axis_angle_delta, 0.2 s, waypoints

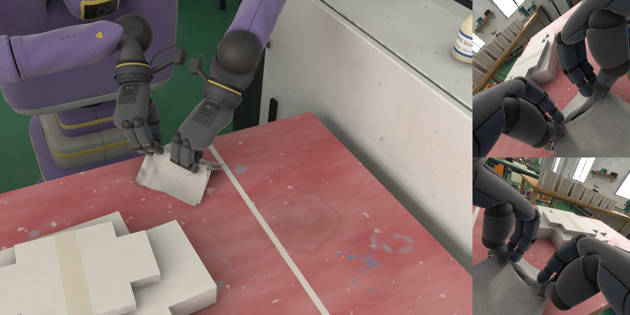R 591 6 860, 30 19 -94, 75 -65 11, 0, tips 18 27 105, 26 38 105, 7 38 105. L 649 53 858, -1 -5 -100, -54 84 -4, 0, tips 17 -30 106, 26 -43 106, 7 -43 106. Camera 1275 -193 1451, -67 36 -65, 44 90 4

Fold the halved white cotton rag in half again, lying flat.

right position: 0.5 -0.2 2.3; rotation: -0.73 -0.65 0.23 3.3; thumb: 0.3 3.0 -1.4; index: 0.0 -1.8 -1.3; middle: 0.0 -0.9 -0.6
left position: 0.5 0.0 2.4; rotation: -0.80 -0.59 0.08 3.1; thumb: 0.4 -3.4 -1.8; index: 0.0 2.1 -1.4; middle: 0.0 1.2 -0.7
